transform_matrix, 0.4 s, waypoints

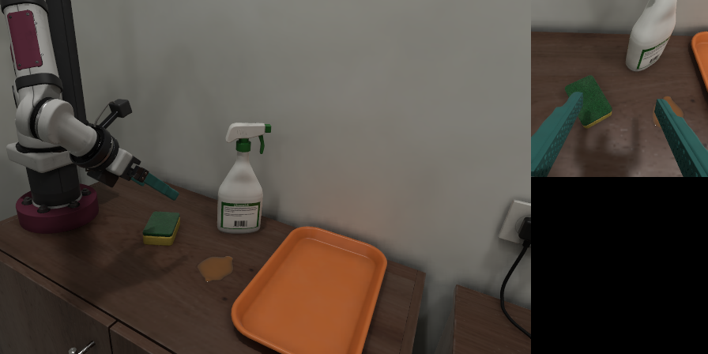R 308 11 166, 8 72 -69, 99 -10 1, 80. Camera 765 -445 487, -40 82 -42, 88 47 8
matrix: 0.065 0.995 0.077 0.308 0.686 -0.100 0.720 0.011 0.725 0.006 -0.689 0.166; gripper: 0.080

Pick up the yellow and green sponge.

matrix: -0.283 0.922 -0.263 0.275 0.677 0.387 0.626 0.046 0.679 -0.001 -0.734 0.108
